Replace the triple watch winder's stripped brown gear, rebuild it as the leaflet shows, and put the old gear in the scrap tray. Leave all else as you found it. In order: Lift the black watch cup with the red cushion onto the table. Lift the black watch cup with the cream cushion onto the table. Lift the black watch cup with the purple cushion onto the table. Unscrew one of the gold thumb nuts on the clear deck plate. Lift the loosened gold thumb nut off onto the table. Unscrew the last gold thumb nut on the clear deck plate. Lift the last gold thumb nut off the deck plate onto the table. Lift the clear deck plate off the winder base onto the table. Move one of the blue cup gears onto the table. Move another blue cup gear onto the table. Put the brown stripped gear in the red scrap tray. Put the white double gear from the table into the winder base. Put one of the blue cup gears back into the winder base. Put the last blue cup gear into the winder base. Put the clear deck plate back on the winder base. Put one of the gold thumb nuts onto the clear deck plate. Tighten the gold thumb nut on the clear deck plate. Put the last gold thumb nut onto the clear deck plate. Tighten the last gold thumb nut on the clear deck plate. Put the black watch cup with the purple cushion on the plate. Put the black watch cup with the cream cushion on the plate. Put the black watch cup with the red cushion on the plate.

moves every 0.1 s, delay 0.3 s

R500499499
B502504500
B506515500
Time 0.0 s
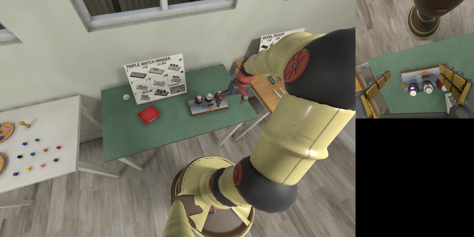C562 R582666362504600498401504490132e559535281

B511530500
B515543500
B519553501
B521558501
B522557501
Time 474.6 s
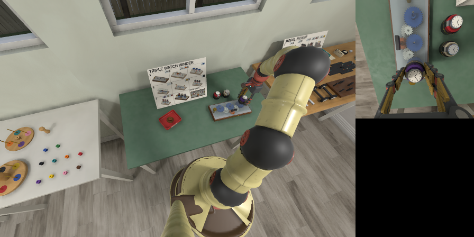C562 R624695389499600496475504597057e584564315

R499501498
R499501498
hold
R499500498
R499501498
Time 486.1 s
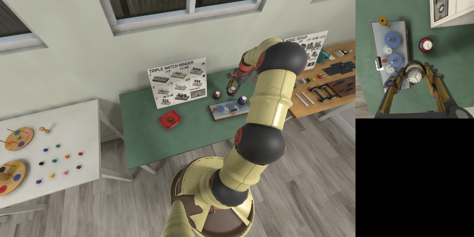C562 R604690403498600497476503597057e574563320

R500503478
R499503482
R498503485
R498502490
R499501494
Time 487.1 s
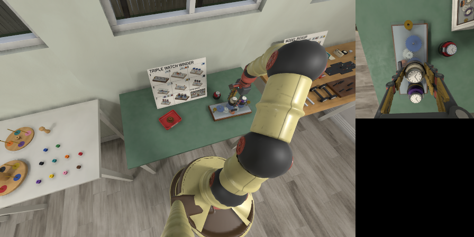C562 R604693384498600496476504597057e574557311

R500499499
R501501499
hold
R500499499
hold
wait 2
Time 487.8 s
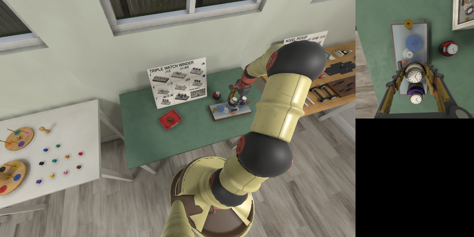C562 R604694384498600496476504597057e574558312

R500498499
hold
R500499499
hold
R499499498
hold
R500499498
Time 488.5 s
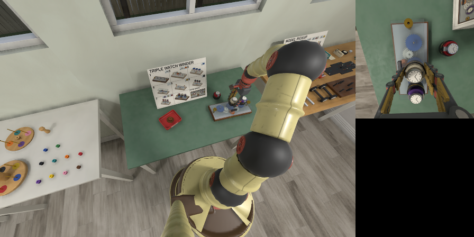C562 R605694384498600496476504597057e574558312

R500499499
R499500499
hold
R498499499
R499499499
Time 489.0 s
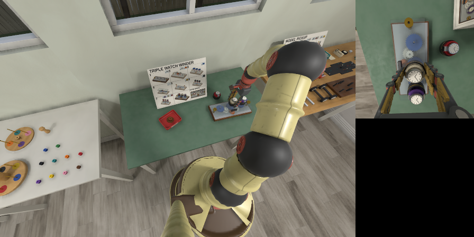C562 R605695384498600496476504597057e574558312

hold
R500500499
R499500499
R499500499
R499500499
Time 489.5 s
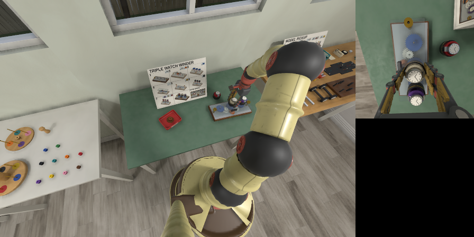C562 R605696384498600496476504597057e574558312

hold
R499500499
R499500498
R499500498
R499500498
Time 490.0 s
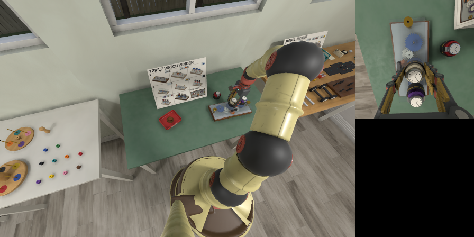C562 R605697384498600496476504597057e575559313

hold
R499500498
hold
R499501499
hold
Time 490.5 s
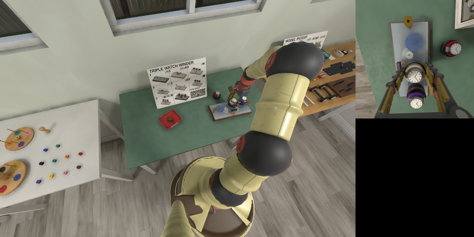C562 R605697384498600496476503597057e575559313

R500502498
hold
hold
R500503498
hold
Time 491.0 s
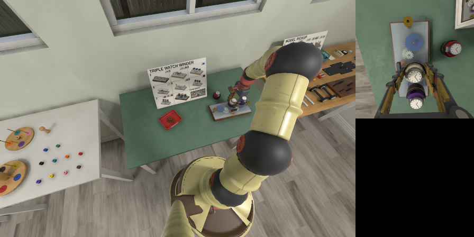C562 R605698385498600496476504597057e575560314

hold
R499502498
R499500497
R499499498
R499498498
R499497498
R499496498
hold
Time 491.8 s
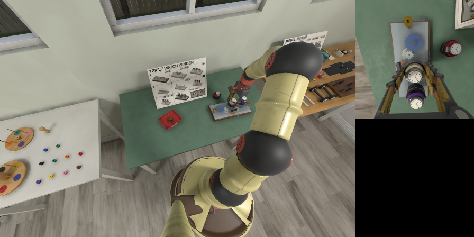C562 R604698384498600496476504597057e575559313

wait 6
R499497498500500500523
R499498498
hold
hold
hold
hold
hold
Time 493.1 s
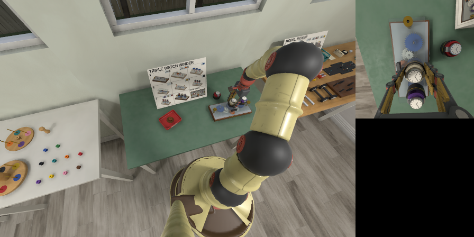C562 R604698384499600496476504597057e575559313

hold
hold
hold
hold
R499495499
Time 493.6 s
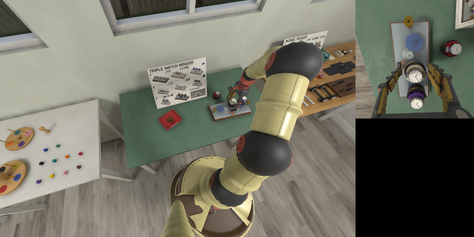C562 R604698384498600496476504597080e575559313

R499490500
R499483500
R499477499
R499471499
R498468501
R492475510
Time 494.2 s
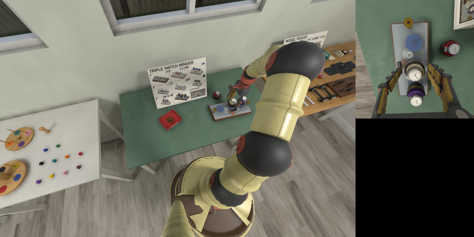C562 R604695384498600496476504597080e574558312

R484485519
R478495527
R475497531
R474498532
R475498533
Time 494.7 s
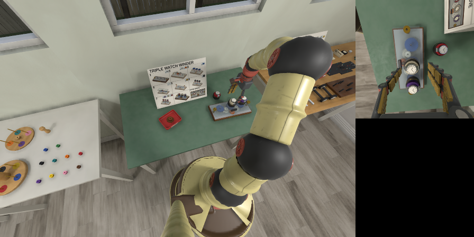C562 R602683389498600496476504597080e571554310

R476500531
R478505528
R484512521
R490518513
R495521506
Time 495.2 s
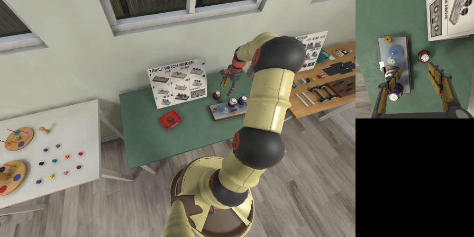C562 R590683405499600495476504597080e567560319

R496520503
R496517501
R496514501
R497509502
R498506501
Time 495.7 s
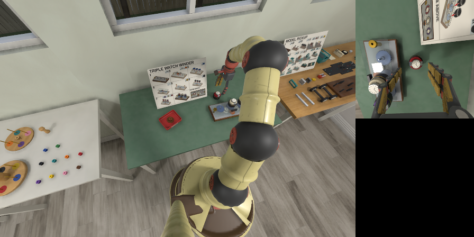C562 R585692411499600495476504597080e565567326

hold
hold
hold
R499498499
hold
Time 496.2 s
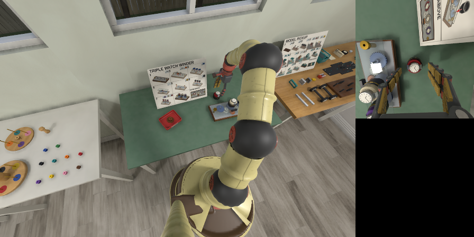C562 R584698412498600495476504597080e565570328

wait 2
R500500498
R500503498
R500508498
R500513498
R501517498
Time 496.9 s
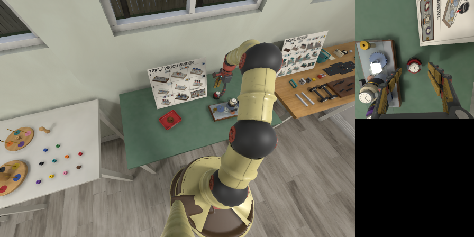C562 R584698413498600496476504597080e565570329

R501518499
R500517499
R499514498
R499512497
R499509497
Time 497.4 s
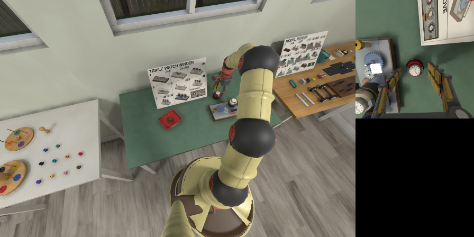C562 R584705412498600495476504597080e566574331

R500506498
R500503498
hold
hold
hold
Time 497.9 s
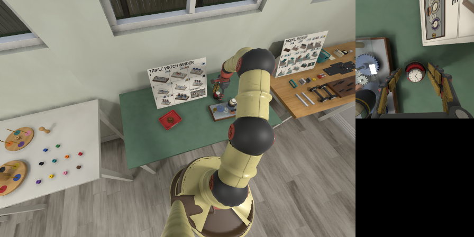C562 R584711412498600496476504597080e567577333

hold
R499498499500500500472
hold
hold
hold
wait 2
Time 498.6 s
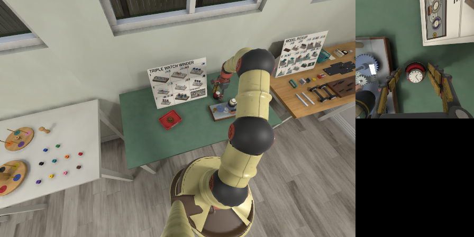C562 R584712412498600496476504597080e567577333

hold
R500499499
hold
R500499499501500500492
hold
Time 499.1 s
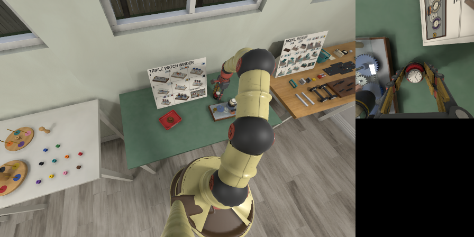C562 R584712412498600496476504597057e567577333

hold
hold
hold
hold
hold
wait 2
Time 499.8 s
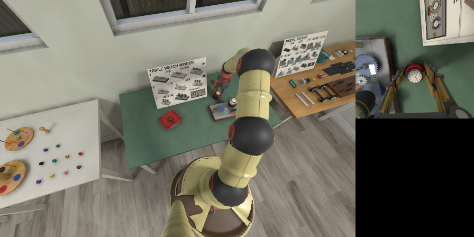C562 R584712412498600496476503597057e567577333

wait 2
R499496500
R499491500
R499484500
R499476499
R499470499
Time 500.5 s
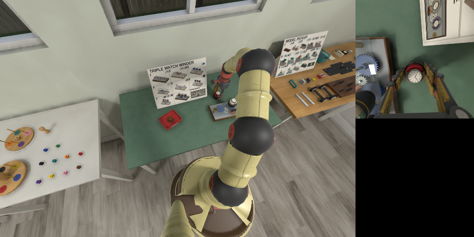C562 R584712412498600496476503597057e567577333

R499466499
R499464498
R500465496
R501472489
R502482480
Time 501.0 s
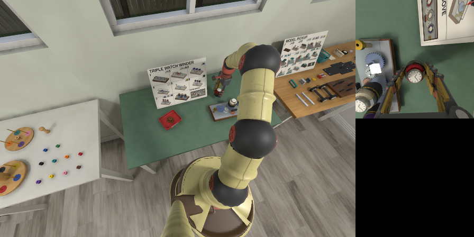C562 R584701412498600497476503597057e566571329

R501491470
R500495465
R500498463499500500500
R500499464
R500499466
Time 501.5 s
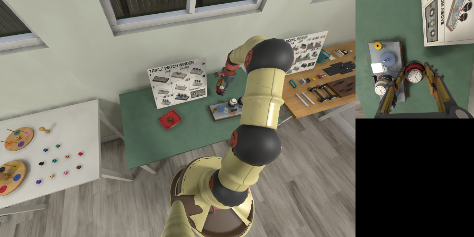C562 R584690405498600497476503597057e565562321

R500499469
R500499473
R500501477
R500502482
R500503486
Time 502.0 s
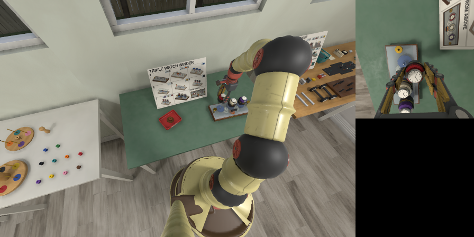C562 R584690388498600496475503597057e564555311

R499501491
R499499494
hold
hold
hold
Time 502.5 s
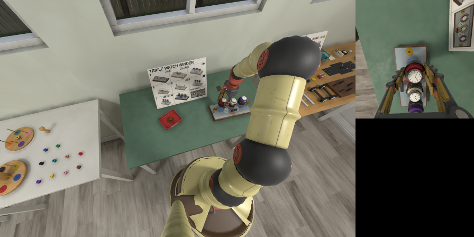C562 R585692380498600496476504597057e564553307

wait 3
R500501498
R501503498
hold
R500499499
hold
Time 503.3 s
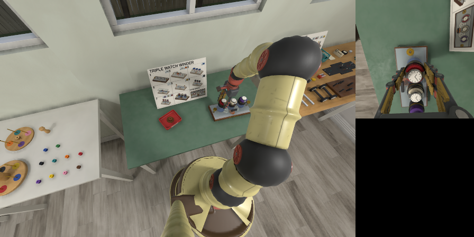C562 R585692380498600496476504597056e564552307

R499498498
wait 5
R500498499
hold
hold
hold
R500499499
hold
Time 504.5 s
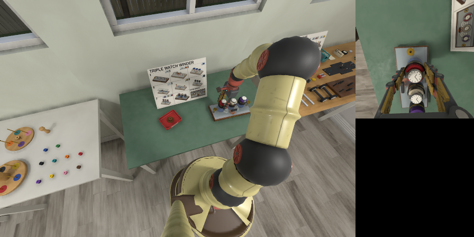C562 R585693379498600496476504597056e565553307

hold
R500499499
hold
hold
R499499499
hold
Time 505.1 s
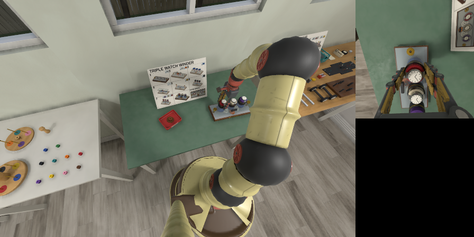C562 R585694380498600496476504597056e565553308

R500499499
R500499500
hold
R500499499
R500499498
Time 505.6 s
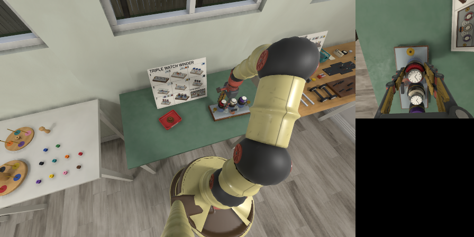C562 R585694380498600496475504597056e565553308

R500500498
R499500499
R499500499
R499500499
R499500500
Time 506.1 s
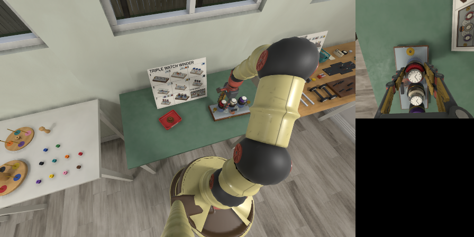C562 R585695380498600496475503597056e565554308

R499500500
R500500499
R500500499
R500500499
R499500499
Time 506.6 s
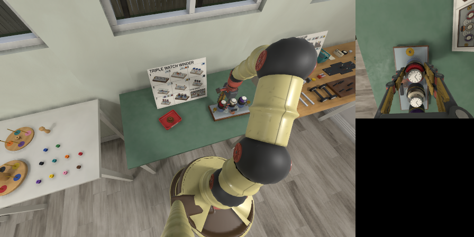C562 R585696380498600496475504597056e565554309

R499500498
R499500498
R500501498
hold
R499501498
